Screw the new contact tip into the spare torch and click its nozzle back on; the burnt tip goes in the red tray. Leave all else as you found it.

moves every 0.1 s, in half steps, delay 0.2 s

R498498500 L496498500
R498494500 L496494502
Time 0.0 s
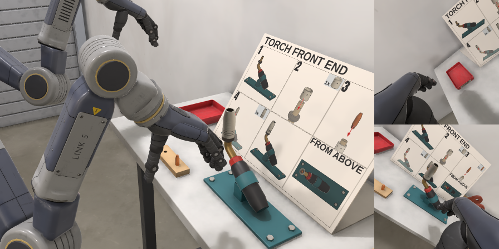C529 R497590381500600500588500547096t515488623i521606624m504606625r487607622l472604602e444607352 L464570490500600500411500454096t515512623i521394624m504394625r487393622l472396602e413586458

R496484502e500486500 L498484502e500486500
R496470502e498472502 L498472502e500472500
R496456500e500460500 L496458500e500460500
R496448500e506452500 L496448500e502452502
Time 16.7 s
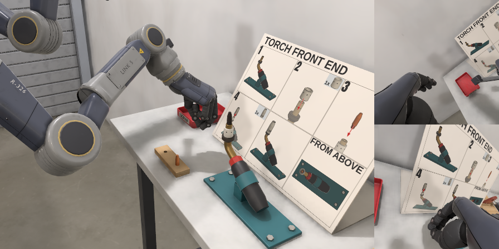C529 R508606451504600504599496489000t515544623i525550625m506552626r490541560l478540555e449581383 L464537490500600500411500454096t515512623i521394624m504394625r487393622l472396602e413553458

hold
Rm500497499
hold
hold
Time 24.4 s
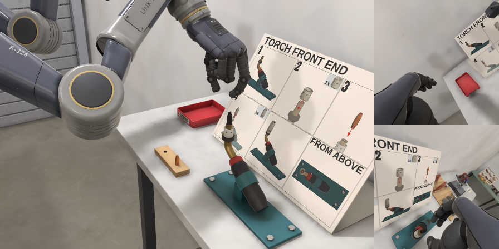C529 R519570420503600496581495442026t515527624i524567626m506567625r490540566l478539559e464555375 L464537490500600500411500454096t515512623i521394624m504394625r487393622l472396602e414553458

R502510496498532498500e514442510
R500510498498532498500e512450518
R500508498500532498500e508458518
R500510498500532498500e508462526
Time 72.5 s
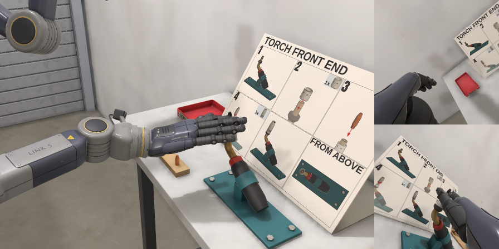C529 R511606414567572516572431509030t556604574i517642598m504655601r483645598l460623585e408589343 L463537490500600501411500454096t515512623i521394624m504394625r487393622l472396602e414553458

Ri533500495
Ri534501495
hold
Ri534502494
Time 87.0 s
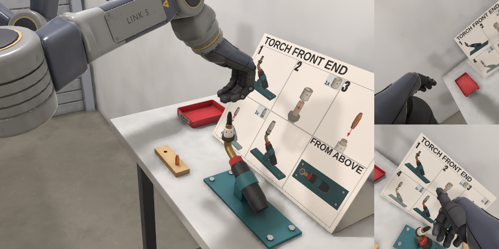C529 R519574416500600501588500547000t556604574i520537604m505534608r491529603l474536596e452533338 L464537490500600500411500454096t515512623i521394624m504394625r487393622l472396602e414554457

Ri499496495m500498497r500499498l501496496
Rm500499497r500499498l501496496
Ri500498497r500500498l501497496
Rm500500498r500500498l501498497
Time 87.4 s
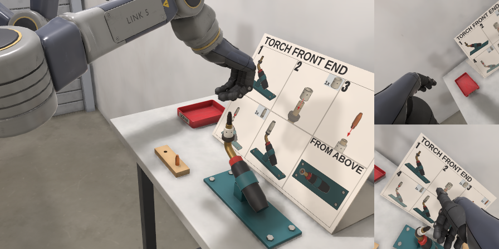C529 R519574416500600501588500547000t556604574i519531598m505530603r491526599l476531591e452533338 L464537490500600500411500454096t515512623i521394624m504394625r487393622l472396602e414554457

Ri500500498m500500498r500500498l501499497
Ri500500498m500500498r500500498
Ri500500498m500500497r500500498l500499498
Ri500500498r500500498l500499498
Ri500500498m500500497r500499497
Ri500500498m500500497l500500498
R498498500498502500500i500500498r500500497
R498500502498508502500i500500498m500500497r500500498l500500498
R496500504498514502500i500500498m500500497r500500498l500500498
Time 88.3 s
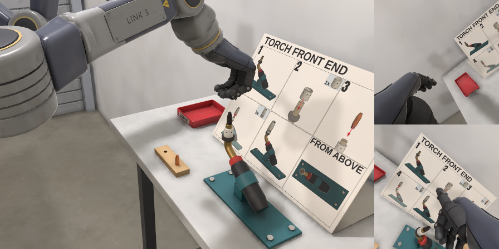C529 R519574416500600501588500547000t556604574i519530592m505530596r492525593l478528584e452533338 L464537490500600500411500454096t515512623i521394624m504394625r487393622l472396602e414554457

R496502502498522502500i500500498r500500498
R496504502498528504500i500500498m500500497r500500498l500500498e512484514
R496504504498532506500i500500498r500500498l500500498
R496502504498532504500i500500498m500500497r500500498
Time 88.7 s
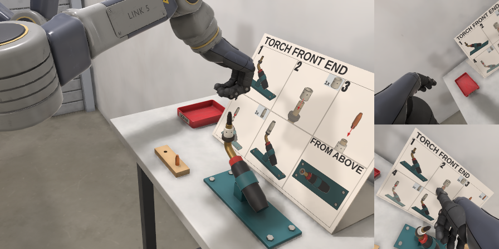C529 R519575416499600499592501540000t556604574i519530590m505530593r492525591l478528582e454531340 L464537490500600500411500454096t515512623i521394624m504394625r487393622l472396602e414554457

R496502506498532504500i500500498m500500497r500500498l500500498
R496502504498532504500r500500498l500500498
R496502504500532506500i500501498m500500498r500500498
R498504504500532506500m500500498r500500498l500500498
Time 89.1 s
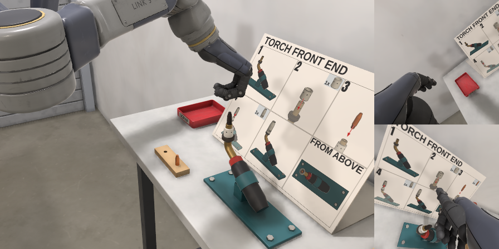C529 R518576417494600499599506514000t556604574i519530587m505530589r492525588l478528579e457529344 L464537490500600500411500454096t515512623i521394624m504394625r487393622l472396602e414554457

R498504504500532504500i500501498r500500498e516488528
R498502504500532504500i500500498m500501498r500500498l500500498
R498502504500532506500i500500498m500501498r500500498l500500498
R498502504500532506500i500500498m500501498r500501498
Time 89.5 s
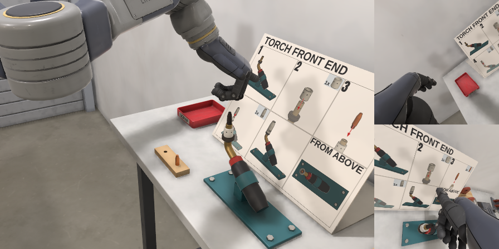C529 R518577418490600501599510489000t556604574i519531584m505530587r492526585l478528577e460527350 L464537490500600500411500454096t515512623i521394624m504394625r487393622l472396602e414554457

R498504504500532504500i500500498m500501498r500501498l500500498
R498504506502530504500i500501498m500501498r500501498
R498504506502530504500i500501498m500501498r500500498l500500498
R496504504502532504500i500501498m500501498r500500498l500501498
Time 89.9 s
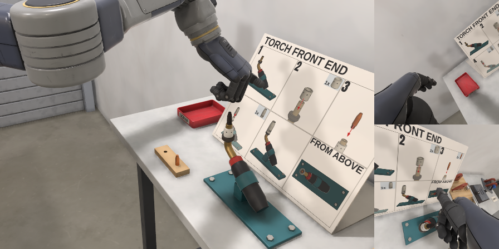C529 R518578418487599504594513468000t556604574i519531582m506531584r491526583l478528575e463527355 L464537490500600500411500454096t515512623i521394624m504394625r487393622l472396602e414554457

R496504504502532504500i500501498m500500498r500500498e510498526
R498504504502532504500i500501498m500501498r500501498l500501498
R498502502502532504500i500501498m500501498r500501498l500500498
R498502502504532504500i500501498m500501498r500501498l500500498
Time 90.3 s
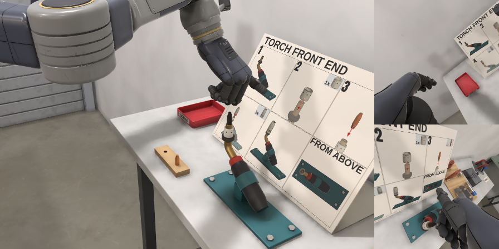C529 R518579420485598510581518445000t556604574i519532579m506532581r491527580l478529572e465528361 L464537490500600500411500454096t515512623i521394624m504394625r487393622l472396602e414553457

R500502504504532504500m500501498r500501498l500500498
R500504504504532504500m500501498r500501498l500501498
R500504504504532502500m500501498r500501498
R500502502504532502500m500501498r500501498l500501498
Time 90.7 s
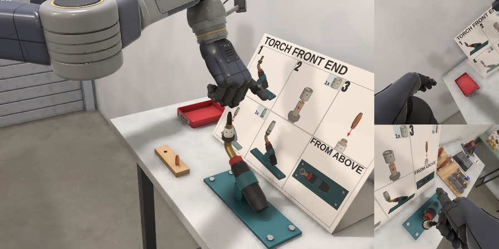C529 R519580420485598516565522427000t556604574i519533577m506533579r491528577l478529570e467529365 L464537490500600500411500454096t515512623i521394624m504394625r487393622l472396602e414554457

R500502502504532502500r500501498e506502522
R502502502504532502500m500500499r500501498l500501498
R502502502504530502500r500501498
R500504502506532502500r500501498l500501498
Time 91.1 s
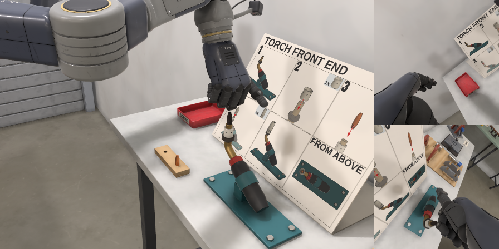C529 R520581421488597522547525415000t556604574i519534576m506535576r491529575l478530568e468530370 L464537490500600500411500454096t515512623i521394624m504394625r487393622l472396602e414554457

R500504502506532500500r500501498
R500504500504532500500r500501498l499501498
R500504502504532500500r500501498
R498502502506530500500r500501498l500501498e504500514
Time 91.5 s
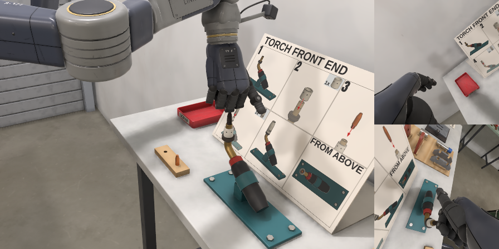C529 R521583421493596529522530407000t556604574i519534576m506535576r491530572l478531565e468532373 L464537490500600500411500454096t515512623i521394624m504394625r487393622l472396602e414554457

R498500502504526500500r499501498l500501498
R498500500502518500500r499501498
R496500500502510500500r500501498
Rr500501498
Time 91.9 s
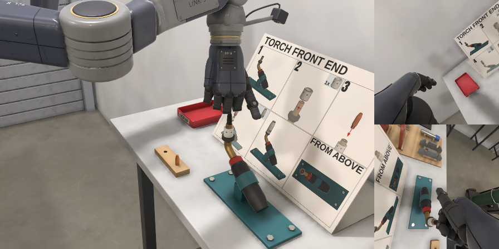C529 R522583422500594533500533406000t556604574i519534576m506535576r491532569l478533563e469533375 L464537490500600500411500454096t515512623i521394624m504394625r487393622l472396602e414553457

hold
hold
R498504500488498500500
R496512500478498500500
